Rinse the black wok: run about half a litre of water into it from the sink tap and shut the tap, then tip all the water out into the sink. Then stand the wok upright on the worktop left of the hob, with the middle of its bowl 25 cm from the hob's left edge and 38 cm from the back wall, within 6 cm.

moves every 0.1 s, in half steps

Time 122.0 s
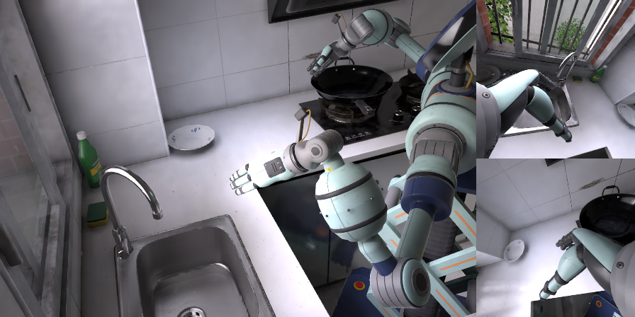C534 R558650600428565477503536593096t515488623i521606624m504606625r487607622e644638642 L502648452482566573593488535096t515512623i521394624m504394625r487393622e572679389

R503500500 L503500497
R503494497 L504496498
R503486497e490496499 L504486498e497472497
R503474497e492482500 L504474498e497458497
R504462498e492470500 L503462500e497448497
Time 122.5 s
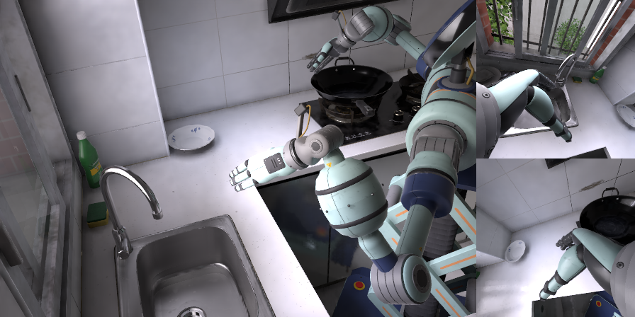C534 R558646600428565477503536593096t515488623i521606624m504606625r487607622e644635642 L502644452482566573593487534096t515512623i521394624m504394625r487393622e572676388

R504456498e492464500 L504456498e496440499
R504448498e490460499 L504448498e494434497
R503444497e490458496 L504444498e494430497
R503452497e490464499 L503452500e496436496
R501460499e490468499 L503458497e497444497
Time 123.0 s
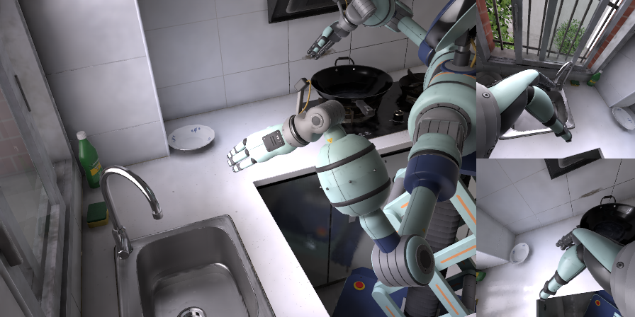C534 R558633600428565477503536593096t515488623i521606624m504606625r487607622e644623642 L502631453482566573593487534096t515512623i521394624m504394625r487393622e571663388

R501458499e490468499 L503458497e497444497
R503460497e490470499 L504460498e497444497
R504462498e490472499 L503462500e497446497
R504460498e490470499 L504462498e496446499
R503458497e490468499 L504458498e496442499
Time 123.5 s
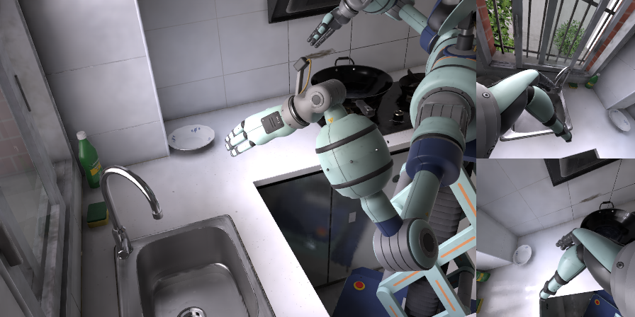C534 R558622600428565477503536593096t515488623i521606624m504606625r487607622e644612642 L502620452482566573593487534096t515512623i521394624m504394625r487393622e571652388

R503460497e490468499 L504460498e497444497
R503462497e490470499 L504462498e497446497
R504464498e490472499 L504464498e497448497
R504462498e490472499 L503462500e497446497
R503462497e490472499 L503462500e497444497
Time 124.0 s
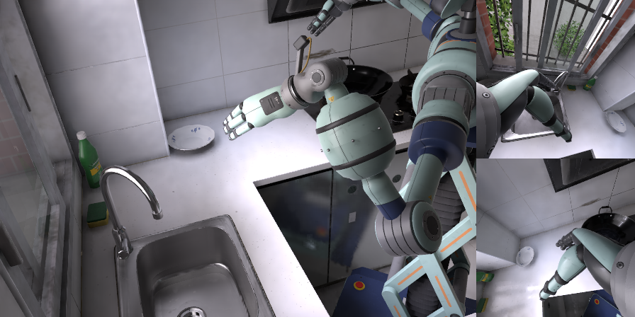C534 R558611600428565477503536593096t515488623i521606624m504606625r487607622e644601642 L502610453482566573593487534096t515512623i521394624m504394625r487393622e571642388

R503464497e490472499 L504464498e497446497
R503468497e490476499 L503468497e499452499
R503474497e490478502 L503474497e499456499
R504484498e492486500 L504484498
R504494498e492500500
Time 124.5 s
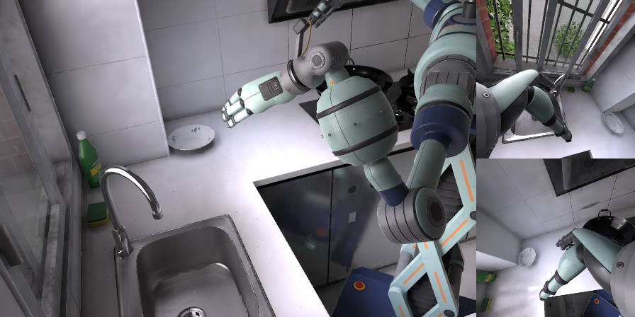C534 R558605600428565477503536593096t515488623i521606624m504606625r487607622e645593642 L502603452482566573593487535096t515512623i521394624m504394625r487393622e572634389

hold
hold
hold
hold
hold
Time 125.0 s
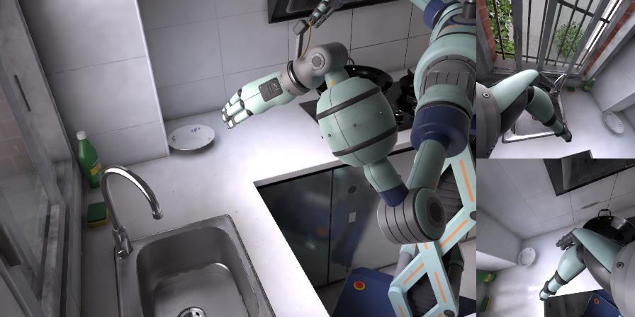C534 R558605600428565477503536593096t515488623i521606624m504606625r487607622e645593642 L502604452482566573593487535096t515512623i521394624m504394625r487393622e572635389

R504500496
R504504493496498499500
R504510490490496496500
R506516487488496495500
R509522484484496494500e496516502
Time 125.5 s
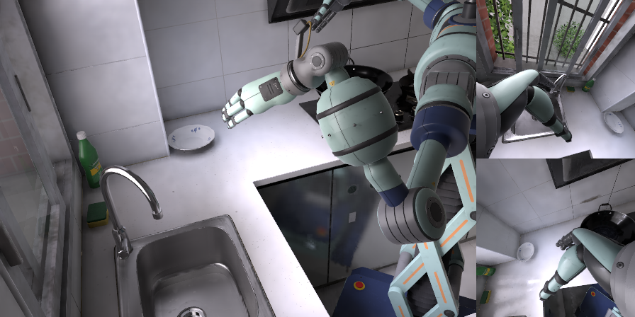C534 R558609597431566471502543590096t515488623i521606624m504606625r487607622e645595643 L502603453482566573593487535096t515512623i521394624m504394625r487393622e572635389

R512524478480494493500e499514501
R513528474475492491500e502520504
R514530470473492489500e499522504
R517532467470494489500e502520504
R521532462464494489500e506524505
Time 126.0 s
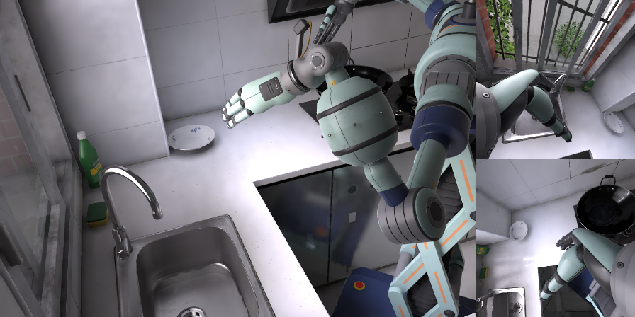C534 R562618589439562450503565576096t515488623i521606624m504606625r487607622e648598644 L502603452482566573593487534096t515512623i521394624m504394625r487393622e572635389

R523530459461494486500e507526507
R526526456457496485500e507528507
R529520453452496484500e510528507
R530514452450498484500e509530505
R530508452445502483500e512530505
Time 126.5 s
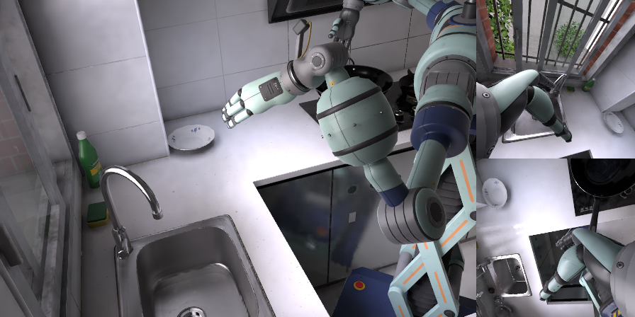C534 R569623576449542425513590541096t515488623i521606624m504606625r487607622e654604646 L502603452482566573593487534096t515512623i521394624m504394625r487393622e572635389

R530498452442504483500e514530505
R527490455440508480500e514532505
R525480460435512479500e514530502
R520474469434514478500e517528502
R512468478434518475500e519530503
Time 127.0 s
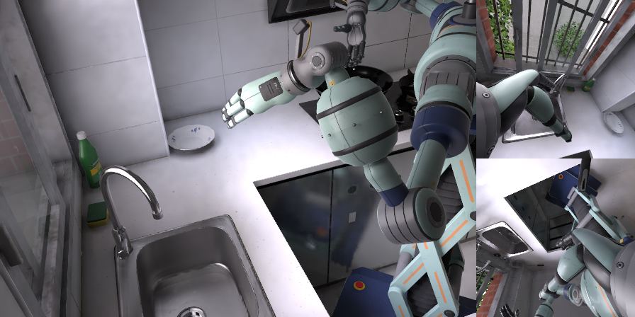C534 R575617565444504417534592481096t515488623i521606624m504606625r487607622e663611648 L502603452482566573593487534096t515512623i521394624m504394625r487393622e572635389

R505462488434522475500e517528502
R499460501432524474500e520528502
R491458516430528470500e517524499
R485466529433532467500e521524500
R478472542434534465500e520522499
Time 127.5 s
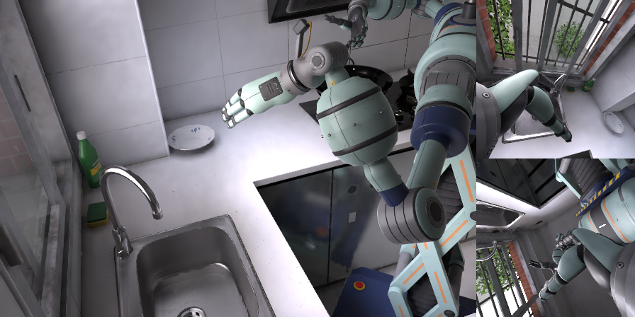C534 R571607570421478443542547423096t515488623i521606624m504606625r487607622e674616648 L502603453482566573593487534096t515512623i521394624m504394625r487393622e572635389

R475482555434536465500e518522498
R471492568436538461500e518516498
R473510575437540457500e521516497
R476522581440542456500e520518496
R480536585441540455500e517516496
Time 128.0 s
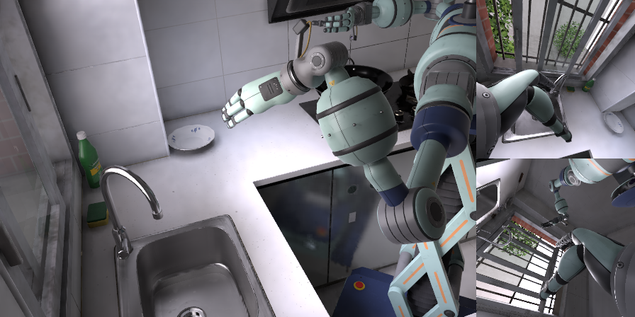C534 R561609593401496488512480403096t515488623i521606624m504606625r487607622e685619647 L502603453482566573593487534096t515512623i521394624m504394625r487393622e572634389

R487552586442540453500e517510496
R497566584445540453500e517504496
R508578575449538452500
R517586564451536450500
R527592557451534450500
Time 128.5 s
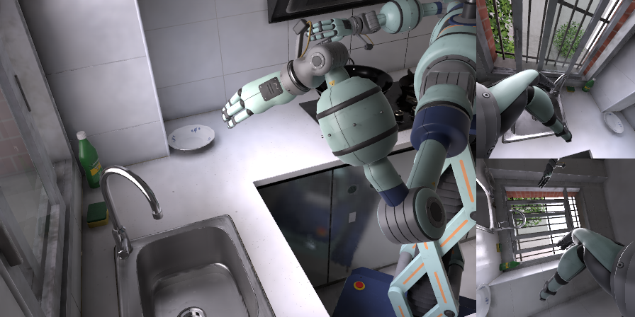C534 R562632615411544513461442428096t515488623i521606624m504606625r487607622e695619644 L502603453482566573593487534096t515512623i521394624m504394625r487393622e572635389

R535594548454534450500
R543594539455532451500
R551590530458530454500
R555584523462528455500
R559578513464524457500
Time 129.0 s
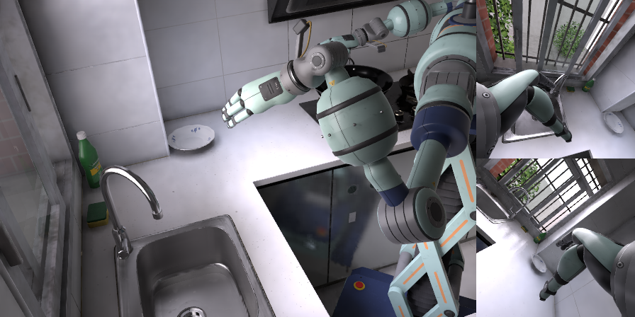C534 R575658626445583508419449469096t515488623i521606624m504606625r487607622e703616641 L502603453482566573593487534096t515512623i521394624m504394625r487393622e572634389

R561572504465522458500
R561564498468520461500
R559556494468518463500
R558546490471516466500
R553538489476512470500
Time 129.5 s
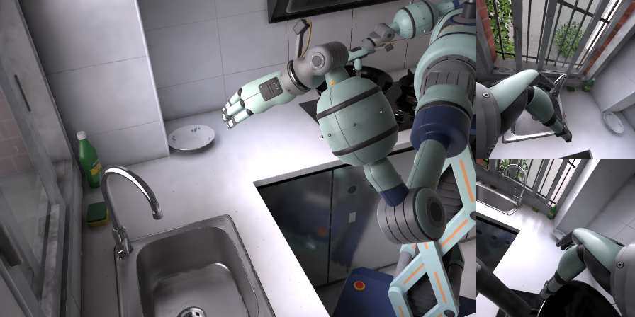C534 R592675624477597487403476496096t515488623i521606624m504606625r487607622e709614639 L502603453482566573593487534096t515512623i521394624m504394625r487393622e572634389

R549532488477512474500
R545526486480510477500
R539520487483508480500
R533514487485506484500
R526510489488504486500e479502511 Le496480496
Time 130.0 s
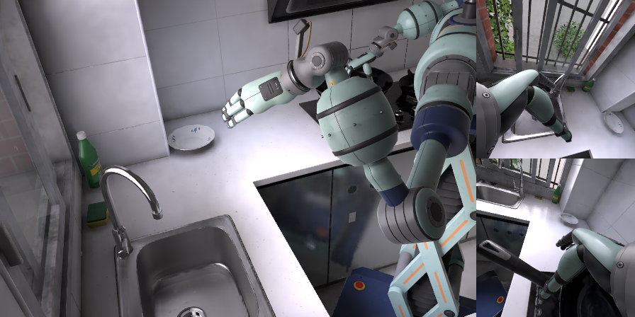C534 R603681621494596472400496506096t515488623i521606624m504606625r487607622e711612637 L502603453482566573593487534096t515512623i521394624m504394625r487393622e572634389

R519506493492504490500
R515506495495504493500
hold
R504498498
hold
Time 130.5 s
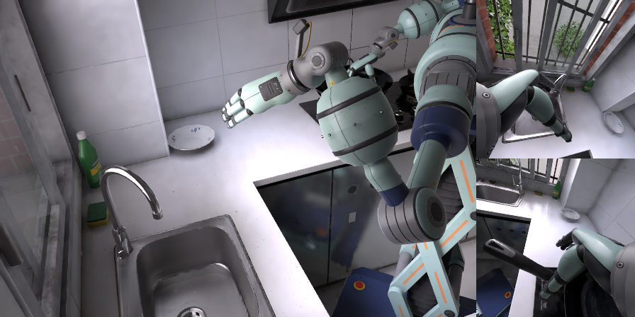C534 R605682620497595470400500508096t515488623i521606624m504606625r487607622e711610637 L502603453482566573593487534096t515512623i521394624m504394625r487393622e572634388

hold
hold
hold
R504498498
hold
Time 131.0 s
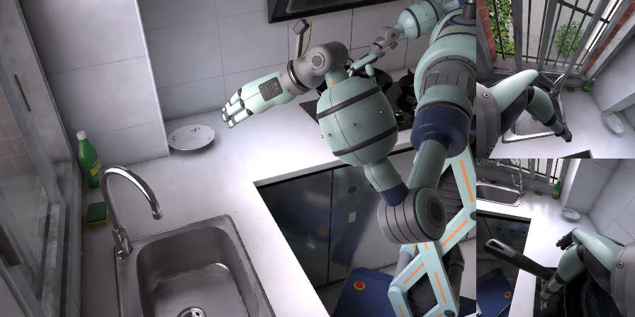C534 R605682620497595470400500508096t515488623i521606624m504606625r487607622e711610637 L502603453482566573593487534096t515512623i521394624m504394625r487393622e572634388

R504498498
hold
hold
R502510491503498500500t500502501i500498501m500498500r500498500
R502524486506498500500t500505501i500495501m500494500r500494500
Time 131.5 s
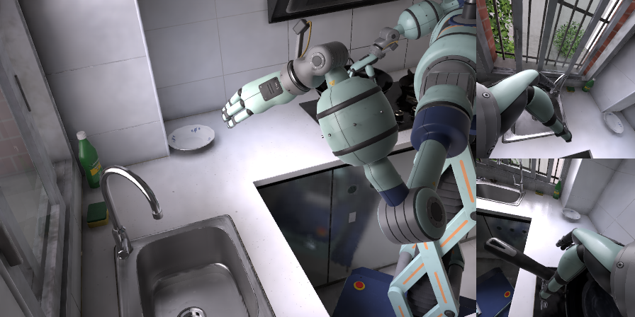C534 R605683619498596471400500507096t515489623i521605625m504605625r488606622e711610637 L502603453482566573593487534096t515512623i521394624m504394625r487393622e572634388

R500532482508498500500t500508501i500492501m500491500r500491500
R500538479511498499500t500510501i500490501m500490500r500490500
R499546477514498499500t500511500i500490500m500489500r500490500
R499550480518498498500t500511500i500489500m500489500r500489500
R501548487521498497500t500503500i500499500m500499500r500495500
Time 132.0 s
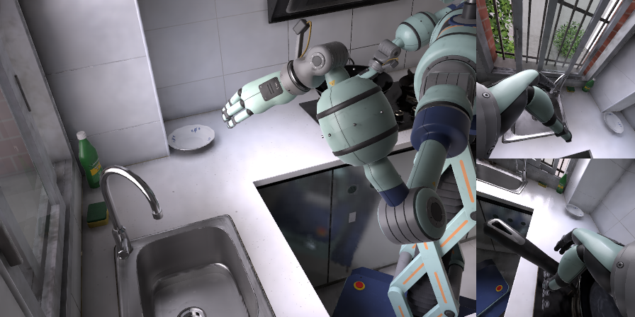C534 R605696614500599484400501505070t515504624i521589626m504589625r488590622e706616640 L502603453482566573593487535096t515512623i521394624m504394625r487393622e572634388

R504542493521500500500t500516500i500492500m500495500r500495500
R503534494518500500500t500502500i500499500m500498500r500499500
R504530496517500499500t500502500i500497500m500495500r500497500
R503526497517500499500t500502500i500498500
R503522497514500499500t500498500i500499500
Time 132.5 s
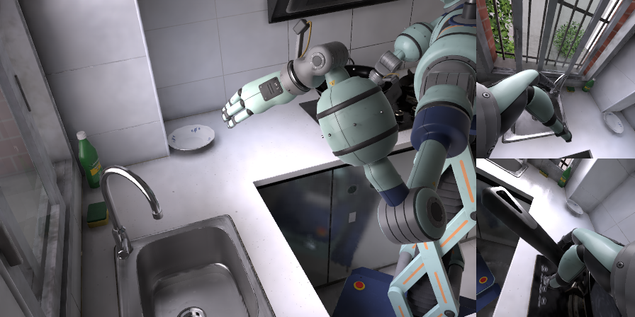C534 R604705614500600500400500505060t515511625i521585626m504586625r488586622e702622641 L502603452482566573593487534096t515512623i521394624m504394625r487393622e572634388

R503518500511500499500
R503516500510500501500
R504514501508500500500
R504512501508500500500
R504512501508500500500
